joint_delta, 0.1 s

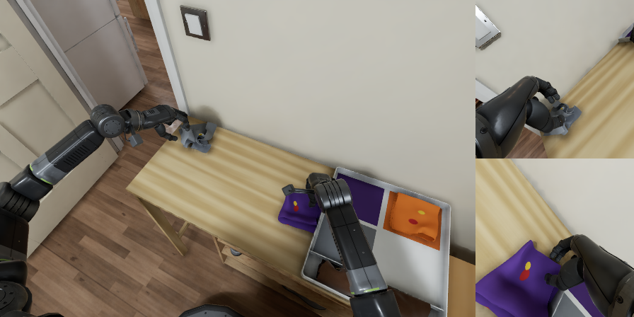R joints 57 23 -55 74 42 -65 22, 613 -115 858, -3 -1 -100, 95 32 -3, 33, tips 15 23 125, 24 71 125, 7 71 125, -10 40 66, -21 39 60. L joints 44 61 -34 94 76 -46 -2, 572 333 992, 29 -20 -94, -88 34 -34, 33, tips 15 -23 124, 24 -71 125, 6 -71 125, -10 -40 66, -21 -39 59. Torso joints 311. Base. Camera 182 -123 1613, 50 31 -81, 47 -88 -5

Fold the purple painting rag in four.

R500497499495499503499492t500508499i500496500m500495500r500500499l500500500 L501500500499500500500499t500500500r500500500l501500500 B500500500
